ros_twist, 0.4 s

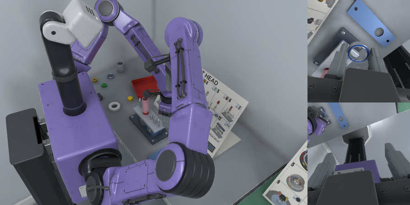R 342 -110 443, 0 0 -100, 0 -100 0, 94. L 396 47 157, 1 -1 -100, -73 -69 0, 40. Base. Camera 24 -636 1014, 29 65 -70, 91 -41 0

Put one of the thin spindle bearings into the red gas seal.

right_twist: {linear: {x: 0.000, y: 0.000, z: 0.000}, angular: {x: 0.00, y: 0.00, z: 0.00}}
right_gripper: {position: 0.094}
left_twist: {linear: {x: -0.049, y: 0.203, z: 0.086}, angular: {x: -0.01, y: 0.00, z: 0.35}}
left_gripper: {position: 0.030}
cmd_vel: {linear: {x: 0.000, y: 0.000}, angular: {z: 0.000}}
